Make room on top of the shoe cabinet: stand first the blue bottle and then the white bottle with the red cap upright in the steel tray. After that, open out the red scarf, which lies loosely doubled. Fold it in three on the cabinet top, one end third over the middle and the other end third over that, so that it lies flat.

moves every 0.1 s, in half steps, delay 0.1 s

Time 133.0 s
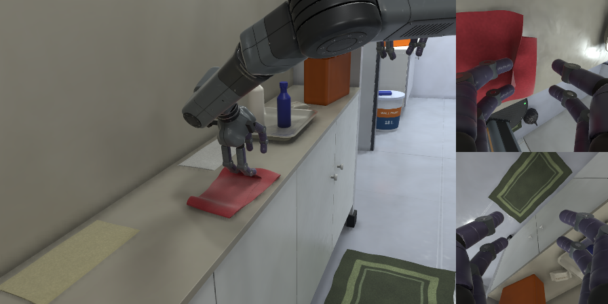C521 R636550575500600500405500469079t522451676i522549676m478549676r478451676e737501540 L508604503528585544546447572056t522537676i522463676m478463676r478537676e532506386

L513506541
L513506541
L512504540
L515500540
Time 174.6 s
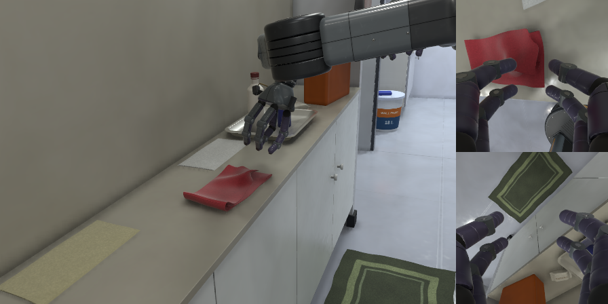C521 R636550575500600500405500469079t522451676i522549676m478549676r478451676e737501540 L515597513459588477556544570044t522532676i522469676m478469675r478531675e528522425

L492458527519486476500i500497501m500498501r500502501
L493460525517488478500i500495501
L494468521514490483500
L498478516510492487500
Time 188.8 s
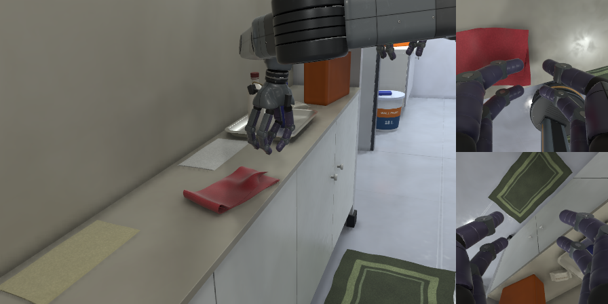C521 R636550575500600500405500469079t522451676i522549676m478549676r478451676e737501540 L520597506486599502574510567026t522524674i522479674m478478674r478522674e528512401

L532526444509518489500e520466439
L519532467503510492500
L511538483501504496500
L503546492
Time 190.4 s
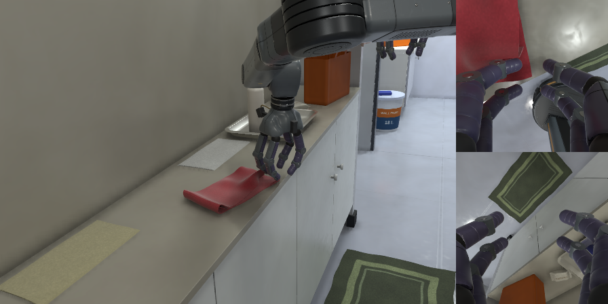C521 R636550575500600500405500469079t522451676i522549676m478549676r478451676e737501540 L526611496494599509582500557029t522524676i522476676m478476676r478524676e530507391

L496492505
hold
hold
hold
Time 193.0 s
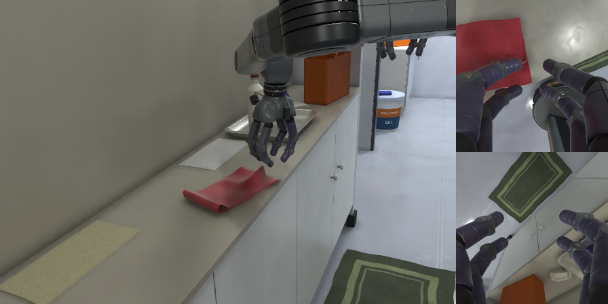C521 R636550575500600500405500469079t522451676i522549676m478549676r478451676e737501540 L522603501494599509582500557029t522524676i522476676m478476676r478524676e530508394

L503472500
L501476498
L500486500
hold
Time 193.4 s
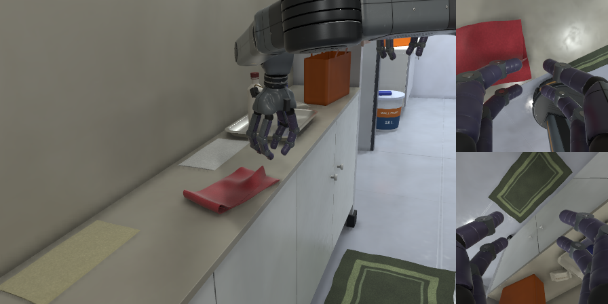C521 R636550575500600500405500469079t522451676i522549676m478549676r478451676e737501540 L523597501494599509582500557029t522524676i522476676m478476676r478524676e530507392

hold
hold
L496498502498500506500t500508500i500492500m500492500r500508500
L491498508495502509500t500513500i500486500m500487500r500513500
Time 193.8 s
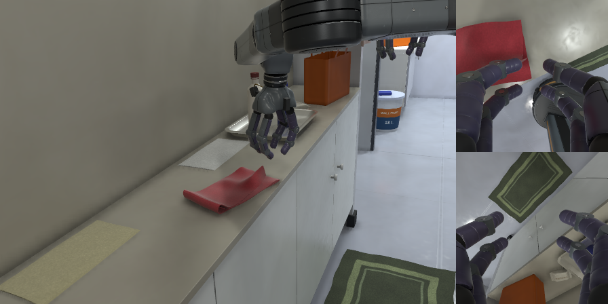C521 R636550575500600500405500469079t522451676i522549676m478549676r478451676e737501540 L522597501493599509582501557030t522525676i522476676m478475676r478525676e530507392

L485500516493504515500i500488500
L478502521489504520500m500493500
L472502526487504526500
L466500529485504532500r500501500
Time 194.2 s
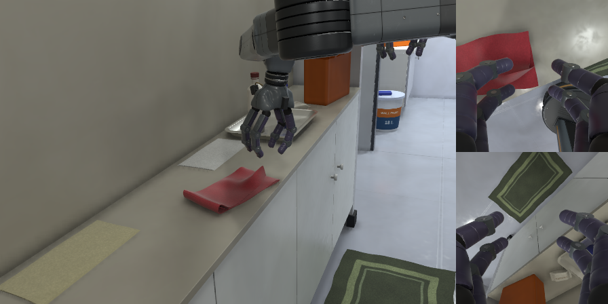C521 R636550575500600500405500469079t522451676i522549676m478549676r478451676e737501540 L519597504484599504583512555055t522537676i522463676m478464676r478536676e528510398

L468500531484504533500
L470502528485504532500
L477506520486504527500
L483510515490504523500
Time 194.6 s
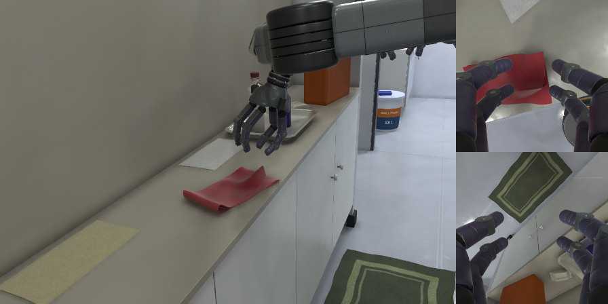C521 R636550575500600500405500469079t522451676i522549676m478549676r478451676e737501540 L511597510462592494579536549056t522537676i522462676m478462676r478537676e527517410

L487524507494502513500
L490534500498500506500
L494540495
L496538492
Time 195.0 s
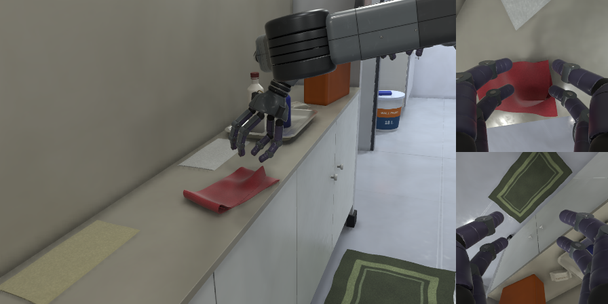C521 R636550575500600500405500469079t522451676i522549676m478549676r478451676e737501540 L507603512452587490576547546056t522537676i522462676m478462676r478537676e527521415

L500526487
L503512487
L504504485
L504502485
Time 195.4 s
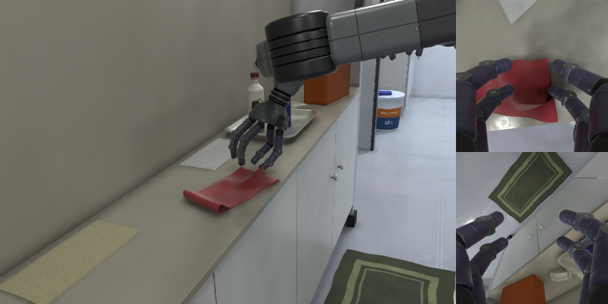C521 R636550575500600500405500469079t522451676i522549676m478549676r478451676e737501540 L507608509452587490575547546056t522537676i522462676m478462676r478537676e527522414

L504500485
L504500485
L504500488
L504500488
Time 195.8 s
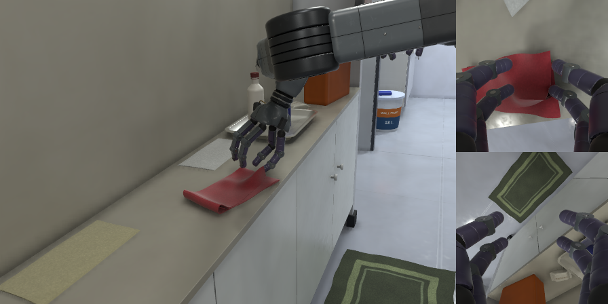C521 R636550575500600500405500469079t522451676i522549676m478549676r478451676e737501540 L508608506452587490575547546056t522537676i522462676m478462676r478537676e527520412

L504498488
L506498487
L504500485
L503500487
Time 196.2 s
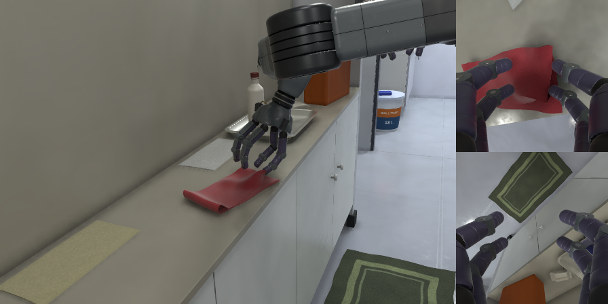C521 R636550575500600500405500469079t522451676i522549676m478549676r478451676e737501540 L509608503452587490575547546056t522537676i522462676m478462676r478537676e527519409

L504500488
L506500489
L502500494
hold
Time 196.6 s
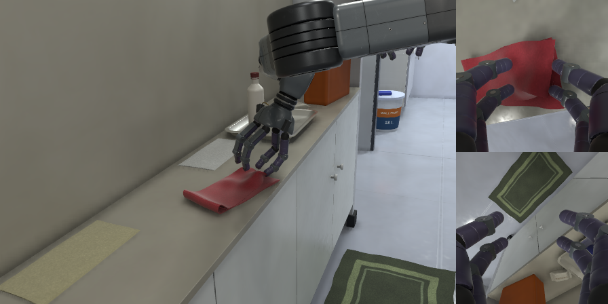C521 R636550575500600500405500469079t522451676i522549676m478549676r478451676e737501540 L510608501452587490575547546056t522537676i522462676m478462676r478537676e527518407

hold
hold
L506498505
L510498510t500495500i500505500m500505500r500496500
L508498512499502502500t500494500r500495500
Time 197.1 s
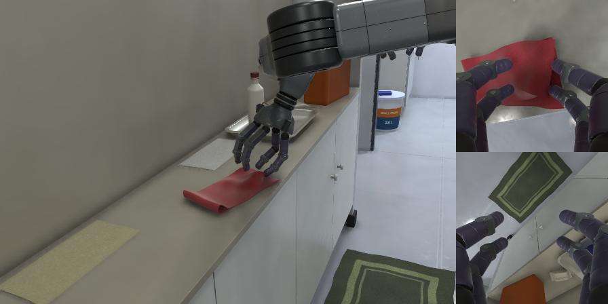C521 R636550575500600500405500469079t522451676i522549676m478549676r478451676e737501540 L510608501452587490576547546056t522537676i522462676m478462676r478537676e527518408

L506498512498504503500i500505500m500505500r500495500
L504498514497506508500t500496499i500506499m500506499r500494499
L504500514493508512500t500500499i500502500m500501500r500499500
L505500517489512517500t500501500
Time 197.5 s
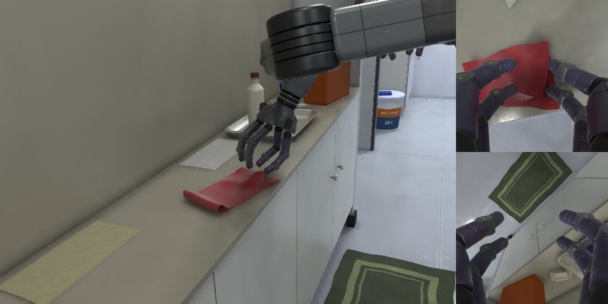C521 R636550575500600500405500469079t522451676i522549676m478549676r478451676e737501540 L511608504450586490575549543044t522531676i522468676m478468676r478531676e527520411

L507498521489514520500i500499500
L505500519491512518500e501512531
L503500515492510517500e500506528
L501500511494508511500e501506518
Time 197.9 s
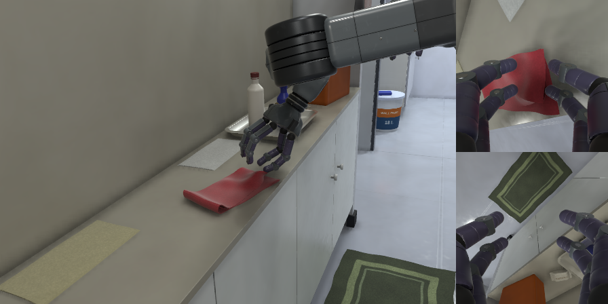C521 R636550575500600500405500469079t522451676i522549676m478549676r478451676e737501540 L512608507439579489572560534044t522532676i522469676m478468676r478531676e527523417

L499502504496506505500
L497504500498502503500
L496506499
L496504499
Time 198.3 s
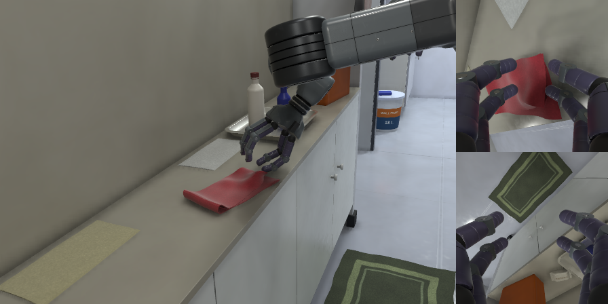C521 R636550575500600500405500469079t522451676i522549676m478549676r478451676e737501540 L511608509433574489569567527044t522532676i522469676m478468676r478532676e528524420

hold
hold
hold
L497500498
L494500498
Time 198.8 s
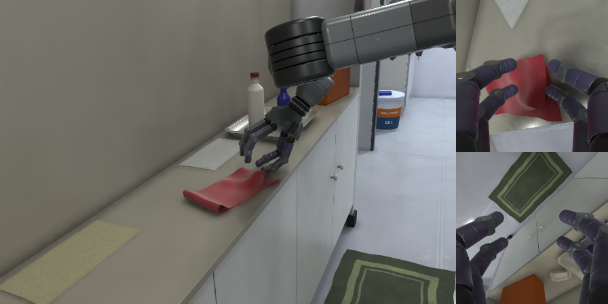C521 R636550575500600500405500469079t522451676i522549676m478549676r478451676e737501540 L511609509433574489569567527044t522532676i522469676m478468676r478532676e528524420

L491500498
L491500498
L492500497
L492498497
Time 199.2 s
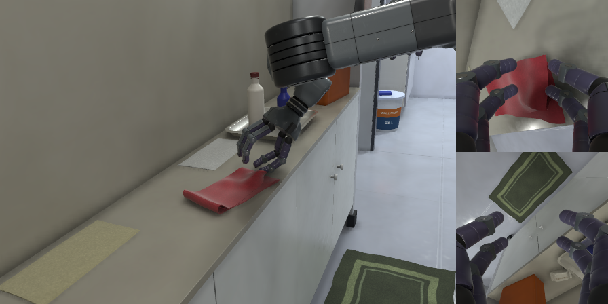C521 R636550575500600500405500469079t522451676i522549676m478549676r478451676e737501540 L509609509433574489569567527044t522532676i522469676m478468676r478532676e527524419

L492498497
L492500497
L496500499
hold
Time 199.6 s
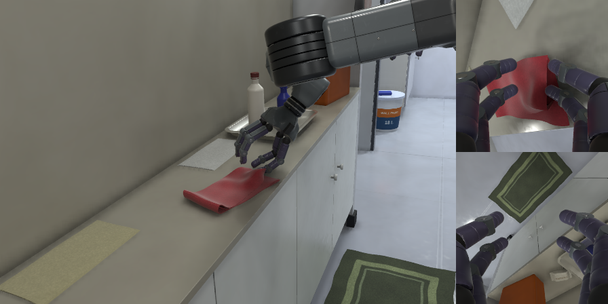C521 R636550575500600500405500469079t522451676i522549676m478549676r478451676e737501540 L507609508433574489569567527044t522532676i522469676m478468676r478532676e527524418

hold
hold
L501496498
L498492499
L498488499
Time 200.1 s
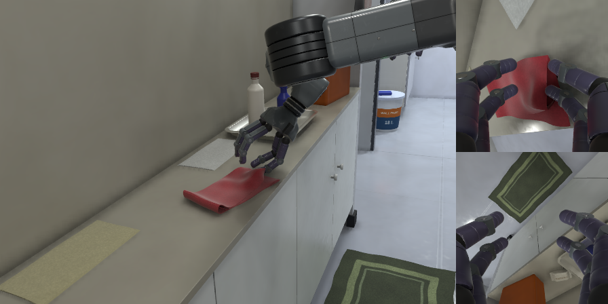C521 R636550575500600500405500469079t522451676i522549676m478549676r478451676e737501540 L507608508433574489569567527044t522532676i522469676m478468676r478532676e527524418

L498488499
L498490499
L498492499
L498490499
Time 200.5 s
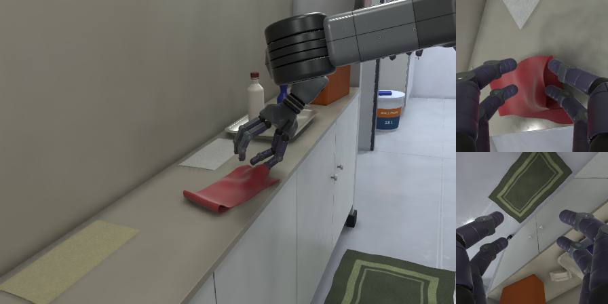C521 R636550575500600500405500469079t522451676i522549676m478549676r478451676e737501540 L507606508433574489569567527044t522532676i522469676m478468676r478532676e527523417

L498490499
L500490500
L500492500
L500494500
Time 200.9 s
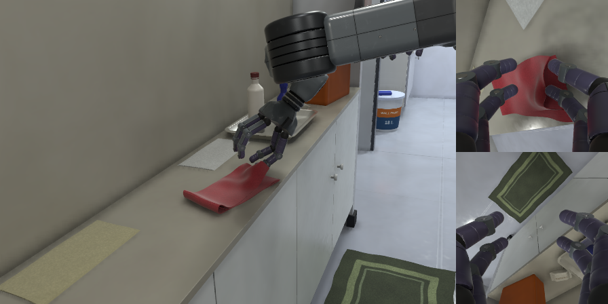C521 R636550575500600500405500469079t522451676i522549676m478549676r478451676e737501540 L506604508433574489569567527044t522532676i522469676m478468676r478532676e527522417

hold
hold
hold
L501496498
L501492498
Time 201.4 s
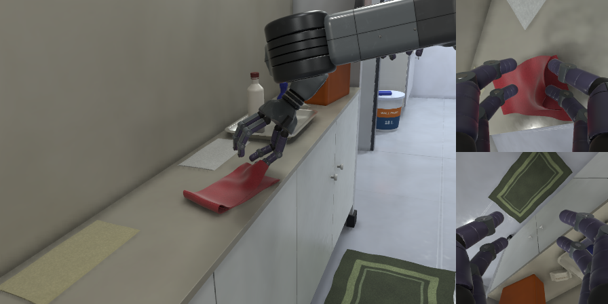C521 R636550575500600500405500469079t522451676i522549676m478549676r478451676e737501540 L506603508433574489569567527044t522532676i522469676m478468676r478532676e527522416

L501490498
L500490497
L500490497
L500490500
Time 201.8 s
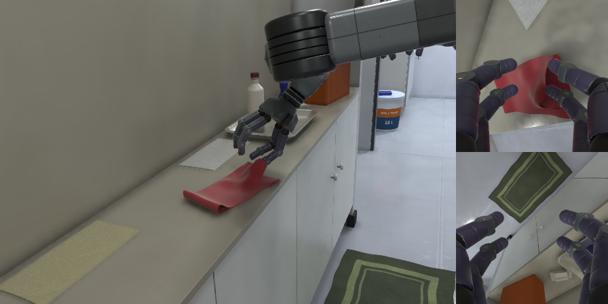C521 R636550575500600500405500469079t522451676i522549676m478549676r478451676e737501540 L507601507433574489569567527044t522532676i522469676m478468676r478532676e527521416

L500490500
L501492498
hold
L500498500
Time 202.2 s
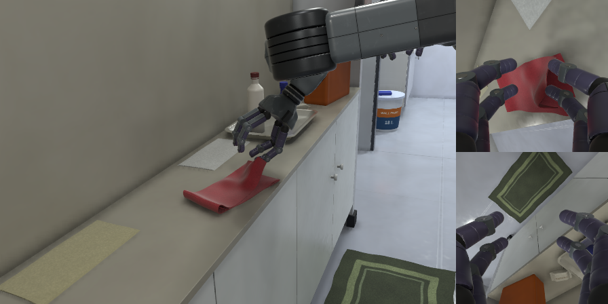C521 R636550575500600500405500469079t522451676i522549676m478549676r478451676e737501540 L507600507433574489569567527044t522532676i522469676m478468676r478532676e527521415

hold
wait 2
L503504500
L504510498
L504512498
